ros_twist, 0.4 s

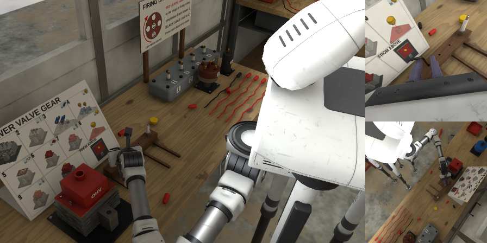R 680 -92 85, 50 -64 -57, -79 -62 0, 22. Base. Camera 256 667 957, 20 -74 -64, -95 -30 5

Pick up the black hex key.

twist: {linear: {x: -0.010, y: 0.012, z: 0.010}, angular: {x: 0.00, y: 0.00, z: 0.00}}
gripper: {position: 0.022}
cmd_vel: {linear: {x: 0.000, y: 0.000}, angular: {z: 0.000}}
